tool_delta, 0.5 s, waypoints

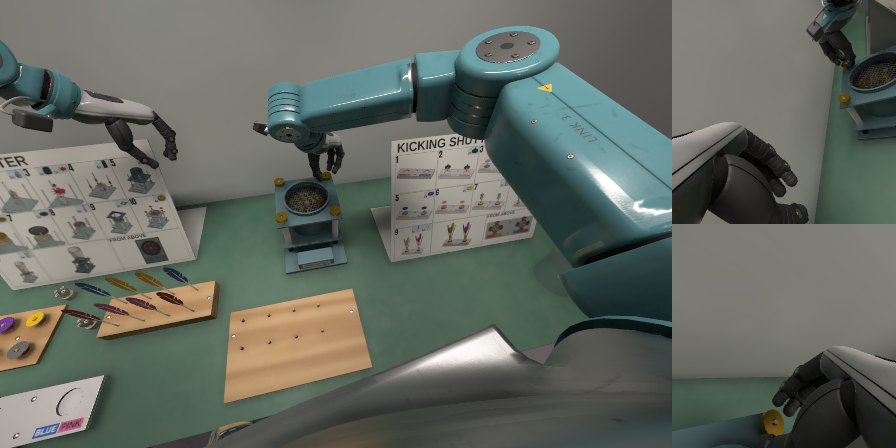R -26 374 450, 0 100 0, 59 0 81, 30, tips 15 24 124, 21 69 126, 4 70 125. L -358 283 385, 0 100 0, -57 0 -82, 19, tips 15 -30 125, 21 -64 126, 4 -64 125. Base. Head -19 53. Camera 535, 0 80 60, 100 0 0

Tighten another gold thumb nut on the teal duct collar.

R499498500500500405501t500500500i501500499m500500500 L500500500500500500501t500500500i500500500m500500500 B500500500 E501500
